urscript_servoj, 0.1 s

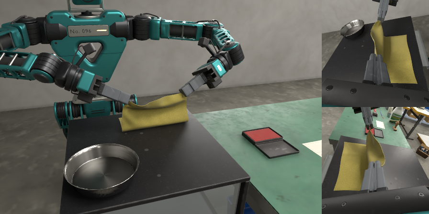R joints 82 29 -87 89 -61 31 -69, 528 69 981, 18 89 -42, 90 2 43, 1. L joints 83 69 -88 87 -29 56 -107, 519 249 980, 28 -87 -42, -90 -8 -43, 2. Torso joints 141. Camera 1145 -12 1236, -87 26 -41, 28 96 0
servoj([1.4392, 0.5131, -1.5105, 1.5457, -1.0604, 0.5418, -1.1962]) # right
rq_move(254) # right
servoj([1.4440, 1.2033, -1.5361, 1.5198, -0.5094, 0.9698, -1.8628]) # left
rq_move(251) # left
set_torso([0.141])

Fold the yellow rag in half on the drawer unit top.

servoj([1.3731, 0.5166, -1.4295, 1.5412, -1.0213, 0.6440, -1.4117]) # right
rq_move(255) # right
servoj([1.4149, 1.2042, -1.5070, 1.5057, -0.4986, 1.0642, -2.0130]) # left
rq_move(254) # left
